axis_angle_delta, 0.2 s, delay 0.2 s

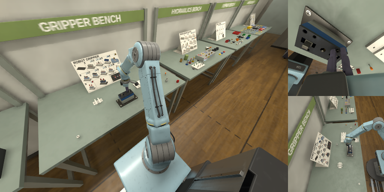R 568 -129 97, 0 1 -100, 74 -67 -1, 11. Base. Camera 2 135 665, 54 -42 -73, -62 -78 0

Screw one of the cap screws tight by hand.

position: 0.2 0.1 0.0; rotation: -0.01 0.00 -1.00 44.9; gripper: 0.0
base: 0.0 0.0 0.0
